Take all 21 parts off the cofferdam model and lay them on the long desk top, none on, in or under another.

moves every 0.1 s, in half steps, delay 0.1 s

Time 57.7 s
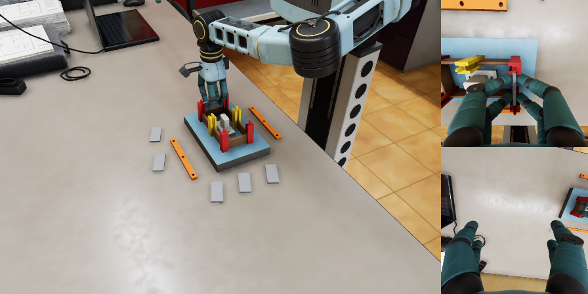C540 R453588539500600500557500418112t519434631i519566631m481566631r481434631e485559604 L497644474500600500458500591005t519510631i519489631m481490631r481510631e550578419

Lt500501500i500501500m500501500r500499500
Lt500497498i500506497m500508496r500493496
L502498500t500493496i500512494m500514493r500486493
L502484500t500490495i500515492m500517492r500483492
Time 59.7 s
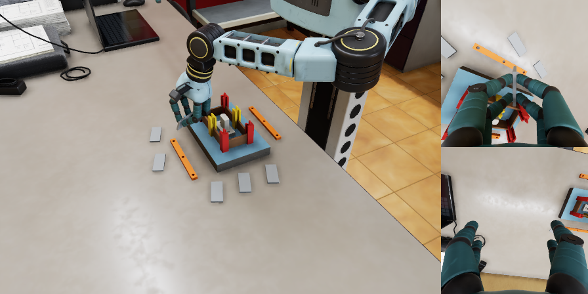C540 R453588539500600500557500418112t519434631i519566631m481566631r481434631e485559604 L480636440471595509421470554001t519509630i519492630m481492630r481509630e565577405

L462542419511460522500e519522494
L464542421511460522500
L464544419511460522500
L464546421511458522500
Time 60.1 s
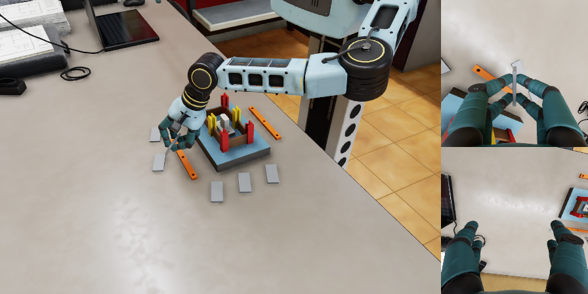C540 R453589539500600500557500418112t519434631i519566631m481566631r481434631e485559604 L472643425457590507415457531001t519509630i519492630m481492630r481509630e569582403

L465552425511460522500
L470558436512464520500
L476562449510468517500
L484558468
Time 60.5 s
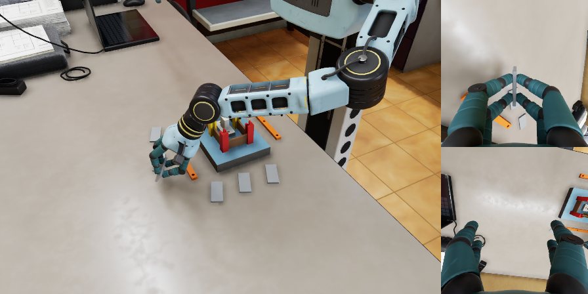C540 R453588539500600500557500418112t519434631i519566631m481566631r481434631e485559604 L466653413446584503416446507001t519509630i519492630m481492630r481509630e570587405

L494546485501488506500
L499528496499496504500
L502512500
hold
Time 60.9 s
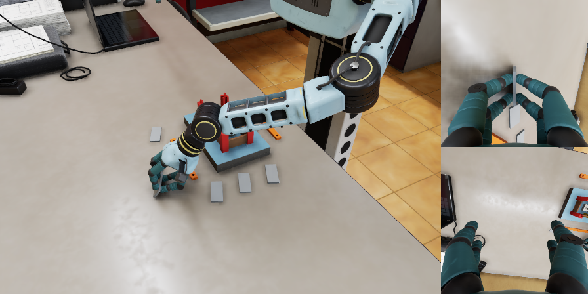C540 R453588539500600500557500418112t519434631i519566631m481566631r481434631e485559604 L464660409443582500418443500001t519509630i519492630m481492630r481509630e569592408

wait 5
L504498501
hold
hold
hold
L504498501t500496499i500507497m500508497r500492497
L506496501t500499500i500499500m500499500r500499500
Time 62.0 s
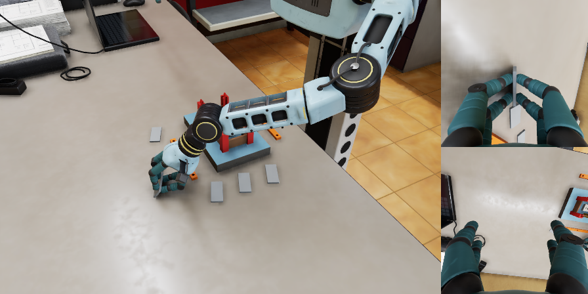C540 R453588539500600500557500418112t519434631i519566631m481566631r481434631e485559604 L464660409443582500418443501001t519509630i519492630m481492630r481509630e569592408

L510494499t500502500i500498500m500498500r500502500
L516492500t500504500i500496500m500496500r500504500
L524484499t500512500i500490500m500489500r500512500
L528472500500502500500t500522500i500479500m500479500r500522500
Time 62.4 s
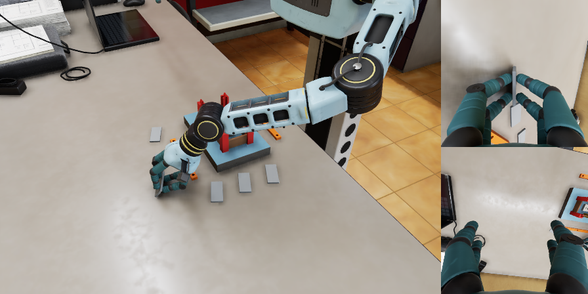C540 R453589539500600500557500418112t519434631i519566631m481566631r481434631e485559604 L465660409443582500418443501006t519511630i519489631m481489631r481511631e570592407

L524450501499508496500t500518501r500518500
L515430506495516493500m500488500
L514424516492526487500i500495500
L519428527490534483500m500498500
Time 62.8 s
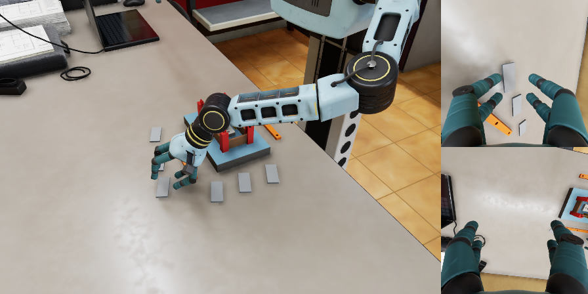C540 R454588539500600500557500418112t519434631i519566631m481566631r481434631e485559604 L469652410444583501417444505044t519531631i519470631m481470631r481530631e574588403

L527438538488538480500
L532446546488540480500
L538456553488542480500
L541464558487542478500
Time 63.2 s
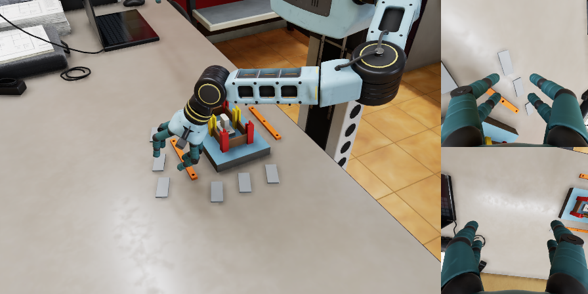C540 R453589539500600500557500418112t519434631i519566631m481566631r481434631e485559604 L473641416454588506415454526047t519532631i519469631m481469631r481531631e574582401

L543470560487542478500
L542474562487542478500
L544478564489542478500
L544482564489542478500
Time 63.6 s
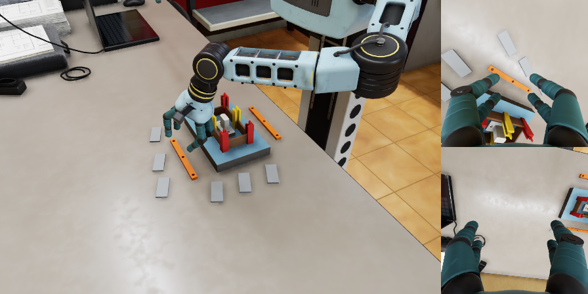C540 R453588539500600500557500418112t519434631i519566631m481566631r481434631e485559604 L480636426467594508420467550047t519532631i519469631m481469631r481531631e572578401

L546486564489542478500
L546492564487542478500e472482513
L546496566487542478500e468482516
L544498566487542478500
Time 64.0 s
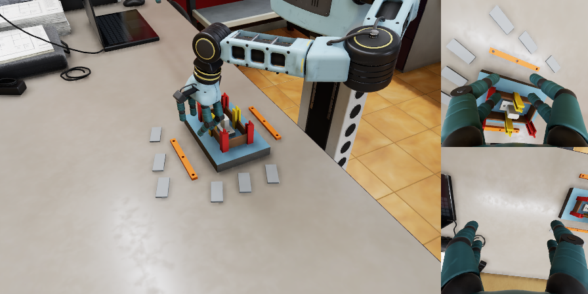C540 R453588539500600500557500418112t519434631i519566631m481566631r481434631e485559604 L488634437481598507432481570047t519532631i519469631m481469631r481531631e569575402

L546504566489542478500
L544506564488540480500
L541508556490530485500
L535506545493520489500
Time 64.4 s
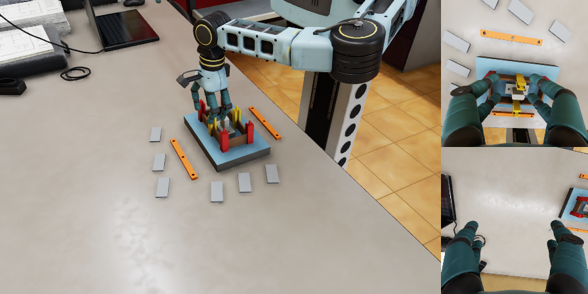C540 R453589540500600500557500418112t519434631i519566631m481566631r481434631e485559604 L496634448494600503450495586047t519532631i519469631m481469631r481531631e563573405

L523504527497510494500
L513502512
hold
hold
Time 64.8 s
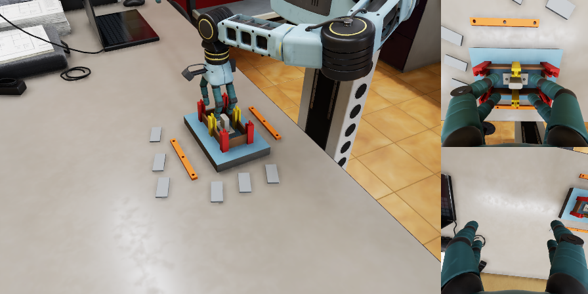C540 R453588540500600500557500418112t519434631i519566631m481566631r481434631e485559604 L500635454499600499458500591047t519532631i519469631m481469631r481531631e561573407

hold
L502532502
L502564502502502500500
L502570500
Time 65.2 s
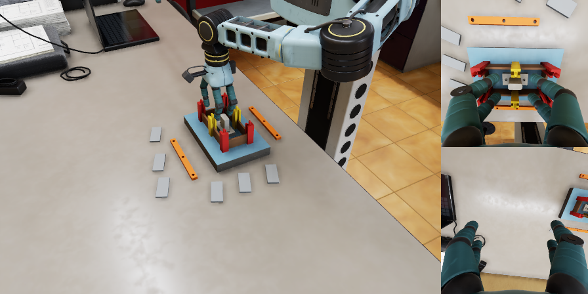C540 R453588540500600500557500418112t519434631i519566631m481566631r481434631e485559604 L500638455500600500458500591047t519532631i519469631m481469631r481531631e560574407

L502552498
L502526498500500500500
hold
hold
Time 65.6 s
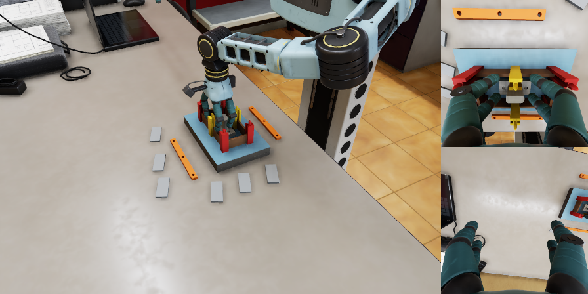C540 R453588539500600500557500418112t519434631i519566631m481566631r481434631e485559604 L500647455500600500459500591047t519532631i519469631m481469631r481531631e560578408

hold
Lm500507500r500491500
Lm500511501r500490501
Lm500511501r500490501
Lm500511501r500489501
